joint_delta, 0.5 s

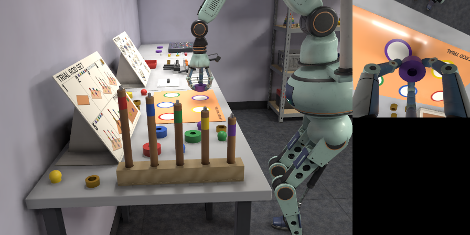R joints -7 33 107 0 33 -82, 461 66 66, -1 1 -100, 0 100 1, 47, tips 0 -31 146, 28 17 146, -26 15 146. Torso joints 285. Base. Camera 323 1412 433, 17 -92 -35, -98 -17 -4

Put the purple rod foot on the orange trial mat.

R552531493506476444485t500522491i473483486m526485487
